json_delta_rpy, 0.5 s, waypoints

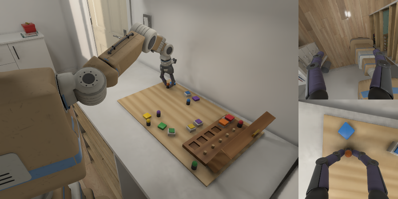R 355 -737 33, 6 -16 -98, -93 -36 0, 17, tips 0 -17 146, 0 17 147. L 454 279 250, 0 0 -100, 0 -100 0, 126, tips 0 75 146, 0 -74 147. Base. Camera -452 -269 577, 75 -32 -58, -40 -92 -1

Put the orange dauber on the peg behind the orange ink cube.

{"right": {"position": {"x": -2.7, "y": -0.8, "z": 11.9}, "rotation": {"roll": -0.1, "pitch": -0.3, "yaw": -1.5}, "grip": 0.00, "thumb": {"thumb_x": 0.0, "thumb_y": 14.6, "thumb_z": -6.9}, "index": {"index_x": 0.0, "index_y": -22.8, "index_z": -10.7}}, "left": {"position": {"x": 0.1, "y": -0.1, "z": 0.0}, "rotation": {"roll": 0.1, "pitch": 0.0, "yaw": 0.0}}, "base": {"forward": 0.0, "left": -0.1, "turn_left": 0.0}}
